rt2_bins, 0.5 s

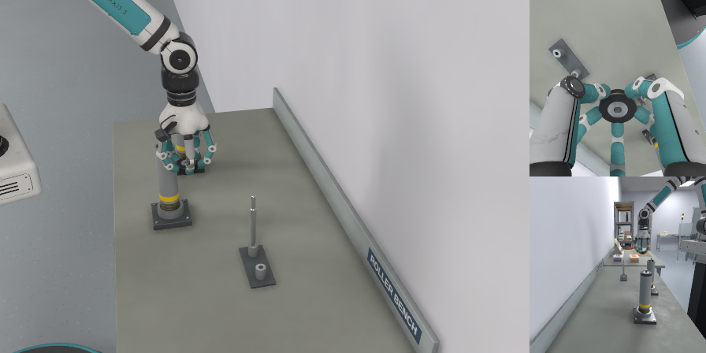R 462 -153 257, 0 -1 -100, 25 97 -1, 42, tips 0 -29 146, 27 -9 146, 18 23 146, -17 23 146, -28 -8 146. Base. Camera 60 -1098 883, 45 71 -54, 85 -53 2

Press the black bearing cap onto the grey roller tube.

0 134 221 154 128 128 128 211 128 128 128 128 128 128 128 128 129 128 128 128 129 127 128 128 128 128
